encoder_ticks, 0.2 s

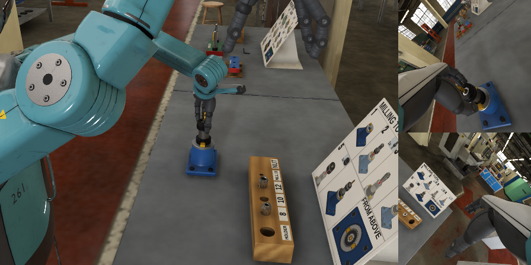R joints 126 2 -43 44 48 -113 29, 564 -104 529, 0 0 -100, 100 0 0, 96, tips 15 -12 123, 21 106 124, 4 106 125. L joints 112 51 -112 92 75 -107 138, 501 412 143, 0 0 -100, 18 -98 0, 59, tips 15 -10 124, 21 -83 126, 4 -84 125. Torso joints 307. Base. Camera 450 -661 691, 3 88 -48, 100 -2 3
3476,2068,1555,2546,2590,766,2381,96,15,-12,123,21,106,124,4,106,125,3320,2624,768,3097,2898,835,3618,59,15,-10,124,21,-83,126,4,-84,125,307,0,0,2048

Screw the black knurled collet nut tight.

3477,2068,1555,2545,2590,766,2381,96,15,-12,123,21,106,124,4,106,125,3320,2624,768,3098,2897,836,3617,56,15,-13,124,21,-83,126,4,-83,125,307,0,0,2048
